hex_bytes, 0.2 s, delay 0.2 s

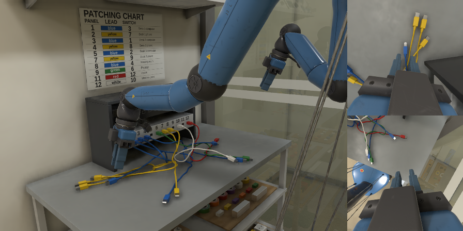R 373 173 1161, -33 92 21, 14 -17 98, 24. L -200 372 866, -26 96 -15, -48 0 88, 24. Base. Camera 437, -1 24 97, 100 4 0

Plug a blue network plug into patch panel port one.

800800800800800800BF78287F88218047C57D1BF6800800800
